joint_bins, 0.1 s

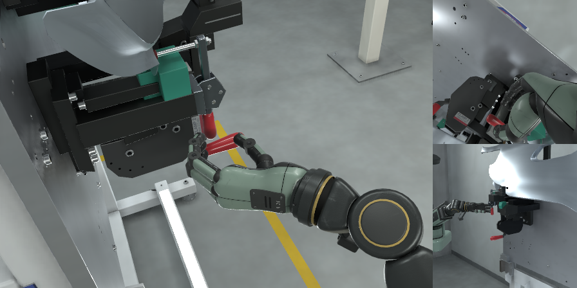R joints 44 113 30 10 59 -42 -144, 558 -352 1296, 69 -72 0, 72 69 -3, 37, tips 15 22 124, 21 74 125, 4 74 126, -12 74 122. Torso joints 630. Camera 347 37 1701, 37 -65 -67, -90 -42 -9

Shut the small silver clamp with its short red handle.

130 131 126 126 127 124 129 119 128 128 128 128 129 128 128 128 128 128 128 128 128
